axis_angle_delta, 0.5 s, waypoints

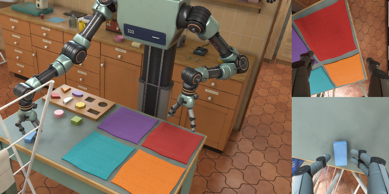R 573 -362 862, 0 0 -100, -31 95 0, 49, tips 0 -34 145, 12 33 146, -12 32 146. L 251 295 999, 11 0 -99, 42 91 5, 126, tips 0 75 145, 12 -74 147, -12 -74 147. Base. Camera 1385 583 1811, -79 -34 -52, -44 89 9

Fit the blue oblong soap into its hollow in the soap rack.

right position: 0.0 0.0 -1.4; rotation: 0.00 0.98 -0.18 0.1; gripper: 4.9; thumb: 0.0 0.0 -0.1; index: 0.0 0.0 0.0; middle: 0.0 0.0 0.0
left position: 0.0 0.0 0.0; rotation: -0.69 0.72 -0.01 0.1
base: 0.0 0.0 0.0
